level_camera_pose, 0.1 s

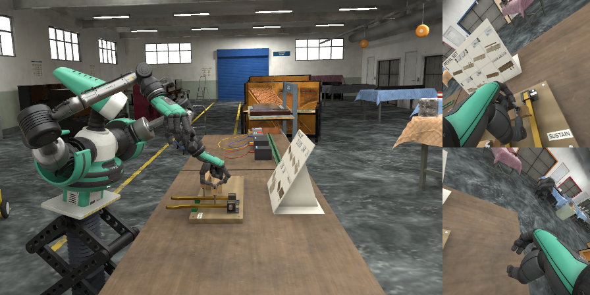R -138 192 1176, -1 100 0, 85 1 -53, 31, tips 15 24 125, 24 69 125, 7 70 125, -10 40 66, -22 39 60. L -34 409 1433, -1 100 0, -99 -1 -17, 19, tips 17 -23 106, 17 -69 107, 6 -45 63, -10 -43 56, -22 -42 51. Base. Camera 1376, 0 18 98, 100 2 0
R466548544499600500585501447031t500500500i500500500m500500500r500500500l500500500 L492602608499600500401499483019t500500500i500500500m500500500r500500500l500500500 B500500500

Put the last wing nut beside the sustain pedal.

Rr500500499 L492603608499600500401499483004t500492497i501509497r500501500l501501500
